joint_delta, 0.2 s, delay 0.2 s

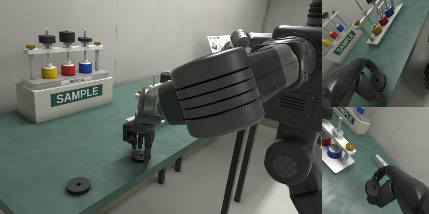R joints 90 75 -90 124 64 -59 43, 435 -282 982, 2 -1 -100, 97 23 1, 48, tips 15 13 124, 24 76 125, 6 77 125, -11 43 56, -22 42 51. L joints 79 94 -106 131 60 -32 17, 321 317 869, 1 0 -100, -86 52 -1, 75, tips 15 -2 124, 24 -92 125, 6 -92 125, -10 -40 66, -21 -39 60. Torso joints 305. Base. Camera -119 847 1272, 55 -76 -35, -79 -61 9

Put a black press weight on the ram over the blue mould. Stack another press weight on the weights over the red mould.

R594418545491584383535485t501522496i499489498m501491498r500500500l500500500 L499497496497495504503501t500500500i500500500m500500500r500500500l500500500 T502 B500500500
